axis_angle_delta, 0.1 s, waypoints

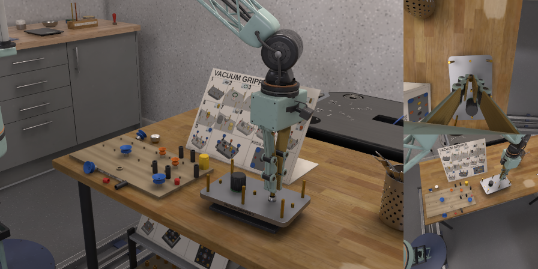R 988 379 104, 0 0 -100, -8 -100 0, 11. Base. Camera 1532 -523 650, -61 70 -37, 75 66 0

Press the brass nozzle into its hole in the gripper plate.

position: 0.0 0.0 -0.3; gripper: 0.0
base: 0.0 0.0 0.0
